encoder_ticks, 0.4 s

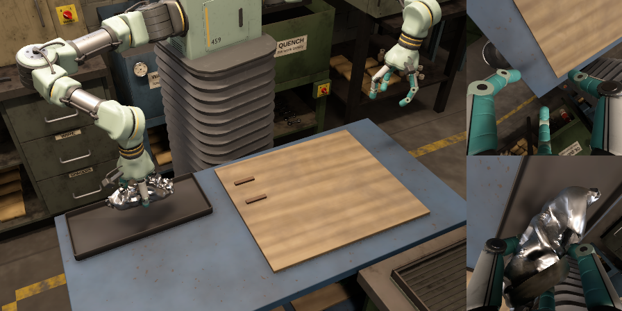R joints 110 79 -124 111 -118 89 13, 383 -462 67, 0 0 -100, -99 16 0, 21, tips 0 -27 148, 6 13 141, -5 13 141. L joints 102 48 -100 85 -99 100 -96, 537 267 182, -5 -25 -97, -18 -95 26, 84, tips 0 50 147, 43 -25 147, -43 -25 147. Torso joints 379. Camera 1253 -711 921, -65 40 -64, 55 83 -4
3296,2952,639,3309,703,3064,2200,21,0,-27,148,6,13,141,-5,13,141,3204,2595,911,3016,916,3185,951,84,0,50,147,43,-25,147,-43,-25,147,379

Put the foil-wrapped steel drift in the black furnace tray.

3283,2970,636,3284,702,3048,2168,7,0,6,131,-9,-5,128,10,-6,128,3204,2595,911,3017,916,3185,951,84,0,50,147,43,-25,147,-44,-25,147,379
